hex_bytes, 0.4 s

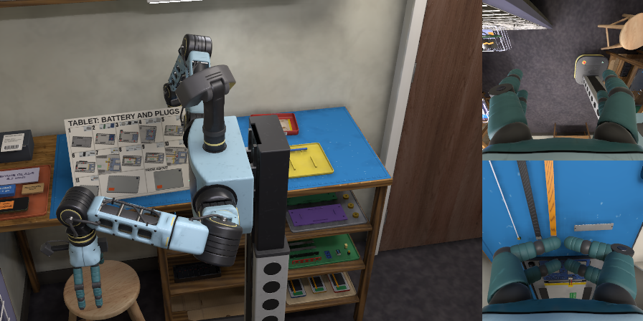R -252 1355 2020, -3 100 -1, 15 -1 -99, 3, tips 19 -10 109, 19 10 109, -19 10 109, -19 -10 109. L -336 1038 959, 0 100 0, -16 0 99, 112, tips 19 66 131, 19 -66 131, -19 -66 131, -19 66 131. Base. Camera 2227, 0 59 81, 100 -1 0

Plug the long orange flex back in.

A567A682C80C82880AF88800800800800800800800800800800800800800800800800800800000800800800800800800800800800800800800800800800
